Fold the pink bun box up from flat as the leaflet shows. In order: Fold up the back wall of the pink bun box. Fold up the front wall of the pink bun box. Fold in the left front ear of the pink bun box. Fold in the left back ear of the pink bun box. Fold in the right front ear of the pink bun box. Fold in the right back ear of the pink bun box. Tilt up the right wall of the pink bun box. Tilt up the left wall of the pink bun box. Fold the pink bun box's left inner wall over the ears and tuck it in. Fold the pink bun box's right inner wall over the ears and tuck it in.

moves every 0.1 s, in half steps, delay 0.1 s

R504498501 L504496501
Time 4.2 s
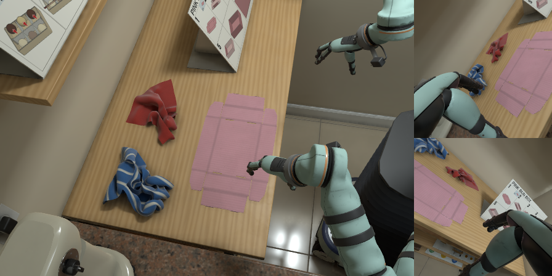C560 R571701410501600499412502548081t513490603i518589604m503589605e624652467 L520700328501600500587499451081t513510603i518411604m503411605e569685254

R504490501e507484495 L504490499e507474495
R504474499e518450487 L506474499e524436490
R506456499502500502500e527428482 L508456499500500502500e530410491
R508448499e527426482 L509448497e527406494
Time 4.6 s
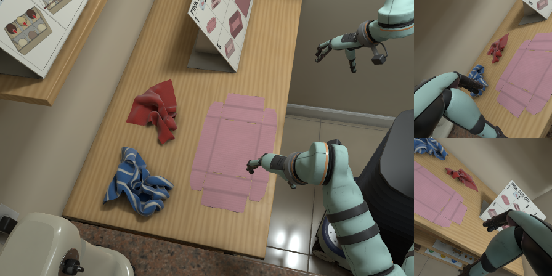C560 R571697410501600499412502548081t513490603i518589604m503589605e626646466 L520696328501600500587499451081t513510603i518411604m503411605e571678253

R506448501e525430484 L504448499e525408498
R502456502498500500500e519438485 L500454502e522412502
R497470504e512450488 L500468502e520420501
Re506464491 L500486502e518438501
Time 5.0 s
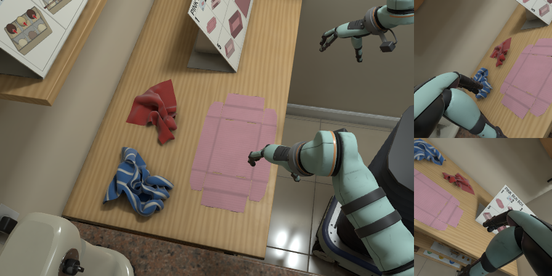C560 R572687410501600499412501548081t513490603i518589604m503589605e632631462 L520686328500600499587500451081t513510603i518411604m503411605e576658252

R500498502 L500498502e508472501
hold
R502496500500500500500
R504494501
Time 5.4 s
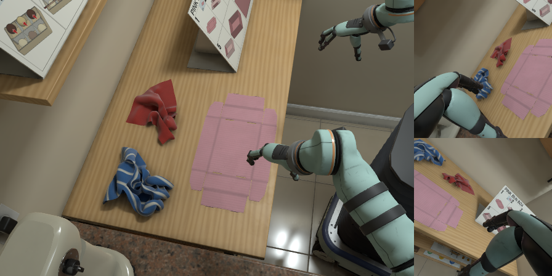C560 R571687410501600499412502548081t513490603i518589604m503589605e632626460 L520686328500600500587499451081t513510603i518411604m503411605e579650253

L506494499500500500500
B506501508
B518503523
B531505539
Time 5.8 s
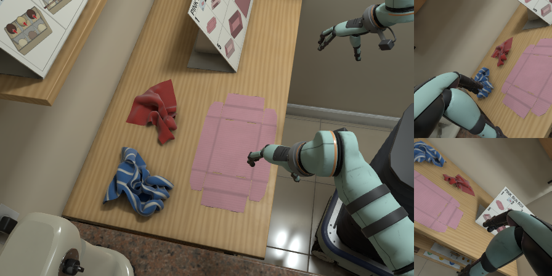C560 R570686409501600499412501547081t513490603i518589604m503589605e630626460 L520685326500600500588500452081t513510603i518411604m503411605e578651252

B541507552
B546509560
B546509560
B542508553
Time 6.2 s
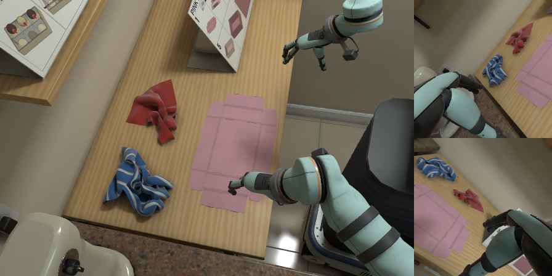C560 R543687400502600499405502532081t513490603i518589604m503589605e599626460 L507686310501600499594499467081t513510603i518411604m503411605e579650247

B532506541
B519504525
hold
hold
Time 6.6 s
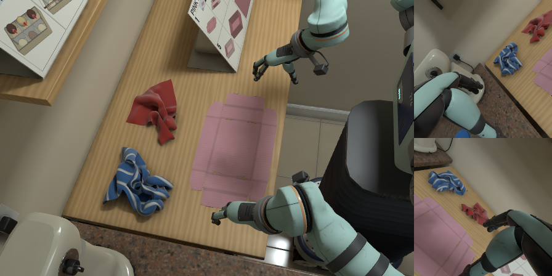C560 R527687390502600500402502521081t513490603i518589604m503589605e574626456 L501686297501600500597499477081t513510603i518411604m503411605e580652241

hold
hold
L494502499
hold
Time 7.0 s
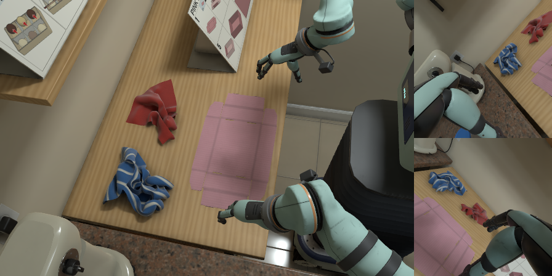C560 R529686391501600499402501522081t513490603i518589604m503589605e573626456 L503685298500600500597500477081t513510603i518411604m503411605e580651242

hold
hold
hold
hold
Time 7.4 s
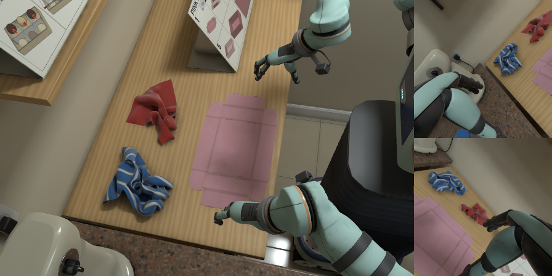C560 R528687391501600499402502522081t513490603i518589604m503589605e573626456 L502685298501600500597499477081t513510603i518411604m503411605e580650242

hold
R504502497495502497500
R510508489488504492500e496506503
R518514482478508485500e498506504
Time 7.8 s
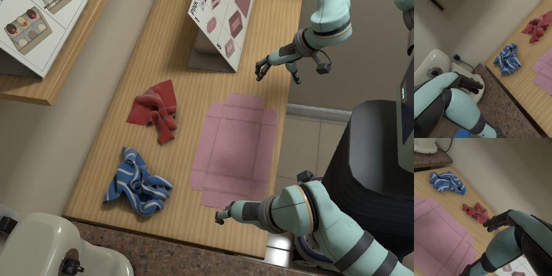C560 R529687390503600496403504523081t513490603i518589604m503589605e573627457 L502685298501600500597499477081t513510603i518411604m503411605e580650242

R528518474467514480500e498508508
R535520464459520474500e494514508
R540518453449526467500e493518510
R545514444440534458500e493522514
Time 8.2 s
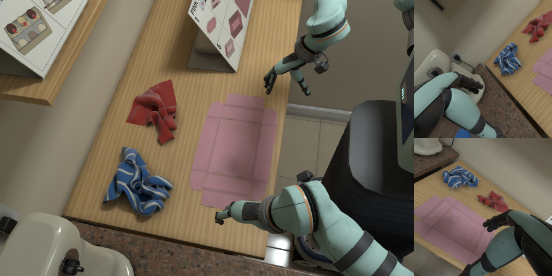C560 R536692382518594470409527530081t513490603i518589604m503590605e572628458 L503685298501600500597499477081t513510603i518411604m503411605e580650242

R547504438434542448500e492526516
R545488433430554438500e493526519
R537472431425564429500e495526520
R524456432423574419500e494530522
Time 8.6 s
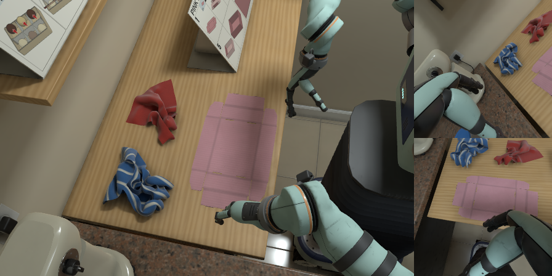C560 R546691366529555422443576532081t513490603i518589604m503590605e571633460 L502685298501600500597499477081t513510603i518411604m503411605e580650242

R503442442422582408500e493536523
R480436457423588397500e495538524
R456436477425592389500e495542524
R432446499426594381500e497542525
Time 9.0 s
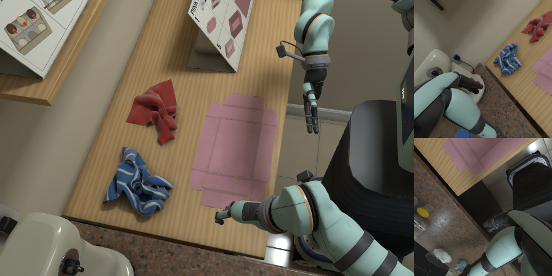C560 R542677353485495401521597491081t513490603i518589604m503590605e570639464 L502685298501600500597499477081t513510603i518411604m503411605e580650242

R414464523427596374500
R403490545430598373500
R405516563431596374500
R416542578433594380500
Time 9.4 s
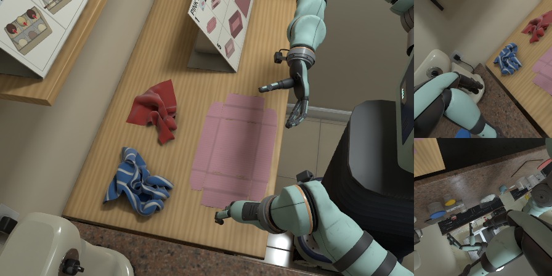C560 R520672360417502444554529421081t513490603i518589604m503590605e570646469 L502685298501600500597499477081t513510603i518411604m503411605e580651242

R434564588438594384500
R454582591443592391500
R475590590450590401500
R494592586456586410500
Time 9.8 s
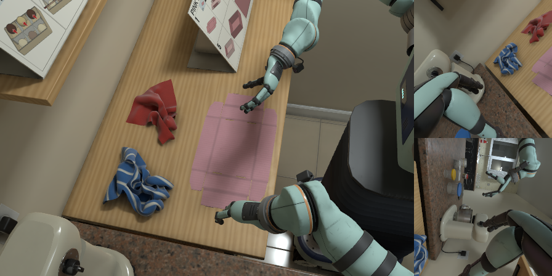C560 R507690380423564490484466407081t513490603i518589604m503590605e570655474 L502685298501600500597499477081t513510603i518411604m503411605e580651242

R513588579465580419500
R526578570474572430500
R533568560480566440500e505514509
R537556549487556449500e503518508
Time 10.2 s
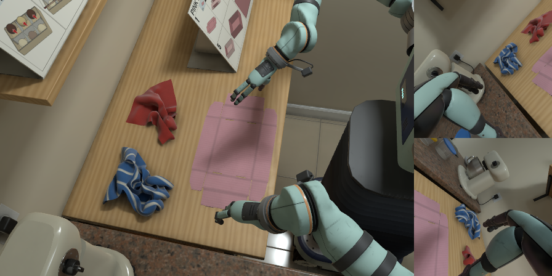C560 R511710397470595502420476444081t513490603i518589604m503590605e572659477 L502685298501600500597499477081t513510603i518411604m503411605e580651242

R535544539490546460500e502512505
R530534530494536471500e502510505
R523520522497524479500e501506503
R515510511499512488500
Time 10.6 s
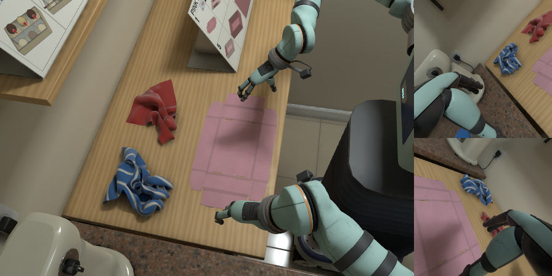C560 R519719404498600500404498474081t513490603i518589604m503590605e572663478 L502685298501600500597499477081t513510603i518411604m503411605e580650242

R506502505500504496500
L504496500
hold
hold
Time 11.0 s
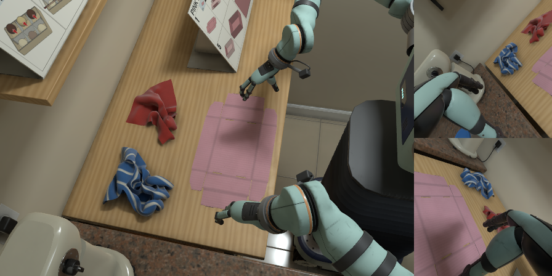C560 R520720405502600500403502477081t513490603i518589604m503590605e573663478 L502685298501600500597499477081t513510603i518411604m503411605e580651242

hold
hold
R504494502
hold
R504496502
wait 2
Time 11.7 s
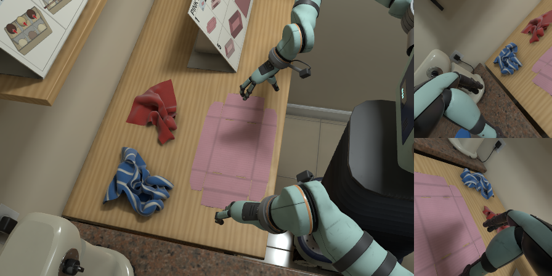C560 R520720405502600500403502477081t513490603i518589604m503590605e573662478 L502685298501600500597499477081t513510603i518411604m503411605e580651242

hold
L504502502502500501500
L503508504504500500500
L500518509507500499500e493514497
L499526517507500499500e485526495
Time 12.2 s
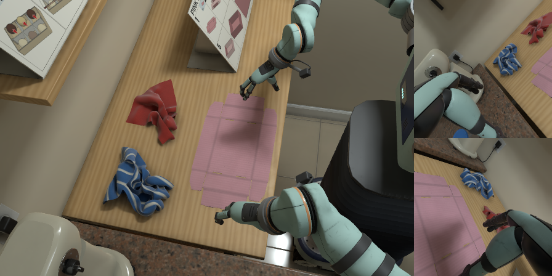C560 R520720405502600500403502477081t513490603i518589604m503590605e573662478 L502687298501600502597500477081t513510603i518411604m503411605e579653241

L498532532510502498500
L498536550512506497500e462546502
L500538569512512499500e451546510
L504538588509516500500e439538522
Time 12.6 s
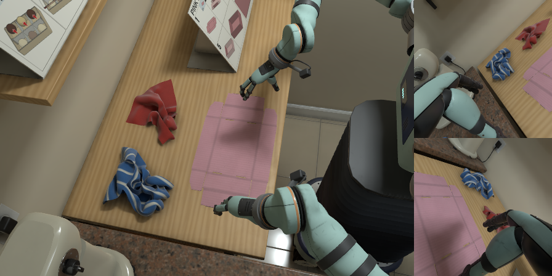C560 R520720405502600500403502477081t513490603i518589604m503590605e573662478 L501695307503599510597500474081t513510603i518411604m503411605e574660241

L513534604505522498500e429530533
Re500498500 L520528611503526499500e426520540
L528524613499526502500e427506547
L535520608496528505500e431492551
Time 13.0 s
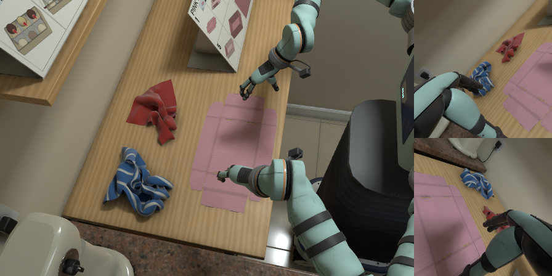C560 R520720405502600500403502477081t513490603i518589604m503590605e573662478 L504703330506599512591500458081t513510603i518411604m503411605e559666247

L537514595493528505500e439484553
L536510577490524506500e449476551
L534508558490520506500e460474547
Re500500500 L527506542493516505500e472478535
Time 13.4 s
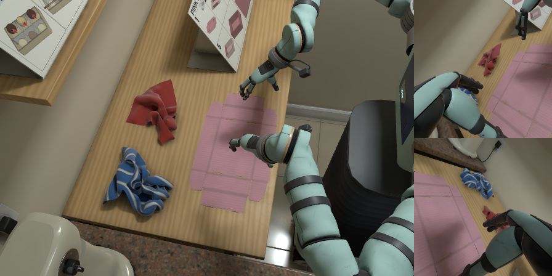C560 R520720405502600500403502477081t513490603i518589604m503590605e573662478 L511707349503600504581500442081t513510603i518411604m503411605e546663258

L518502526494510504500e483486523
L512500512496504503500e490492517
hold
hold
